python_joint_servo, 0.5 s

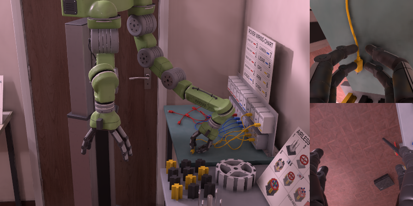R joints 63 5 88 23 111 158 44, 297 -618 297, 0 0 -100, 100 7 0, 126, tips 18 -74 147, 18 74 147, -18 74 147, -18 -74 147. L joints -19 21 29 32 62 -138 -109, 439 31 22, -48 0 -88, 88 -3 -48, 11, tips 19 14 147, 18 -14 147, -18 -15 147, -18 14 147. Torso joints 821. Base. Camera 847 -1629 918, -33 87 -37, 93 36 1
right.servo_j([1.097, 0.094, 1.534, 0.406, 1.934, 2.766, 0.767])
right.gripper.move(0.126)
right.move_thumb(0.018, -0.074, 0.147)
right.move_index(0.018, 0.074, 0.147)
right.move_middle(-0.018, 0.074, 0.147)
right.move_ring(-0.018, -0.074, 0.147)
left.servo_j([-0.335, 0.358, 0.499, 0.557, 1.082, -2.412, -1.901])
left.gripper.move(0.011)
left.move_thumb(0.019, 0.014, 0.147)
left.move_index(0.018, -0.014, 0.147)
left.move_middle(-0.018, -0.015, 0.147)
left.move_ring(-0.018, 0.014, 0.147)
torso.move(0.821)
base.move(0.000, 0.000, 0.000)

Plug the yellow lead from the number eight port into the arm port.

right.servo_j([1.097, 0.093, 1.536, 0.405, 1.934, 2.767, 0.765])
left.servo_j([-0.349, 0.221, 0.596, 0.651, 1.080, -2.421, -1.876])
left.move_middle(-0.018, -0.013, 0.147)
left.move_ring(-0.018, 0.013, 0.147)
